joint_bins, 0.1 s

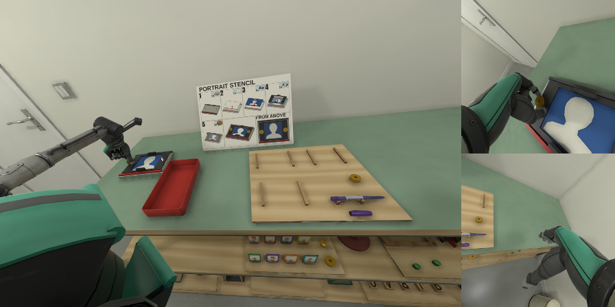R joints 94 52 -49 112 -113 102 -132, 532 -199 242, 0 0 -100, 100 0 0, 96, tips 15 -12 123, 21 106 124, 4 106 125, -13 107 122, -28 104 102. L joints 103 113 -94 80 56 -70 69, 249 809 41, 0 0 -100, 8 -100 0, 16, tips 14 -25 124, 16 -67 126, 7 -45 69, -10 -42 62, -21 -40 56. Torso joints 171. Base. Head 41 26. Camera 167 60 409, 56 59 -58, 64 -76 -14

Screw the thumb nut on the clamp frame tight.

128 128 128 128 128 128 128 255 128 128 128 128 128 128 128 128 128 128 128 128 128 128 128 128 128 128 128 128 128 128 0 126 125 127 128 132 126 128 128 128 128 128 128 128 128 128 128 128 128 128 128 128
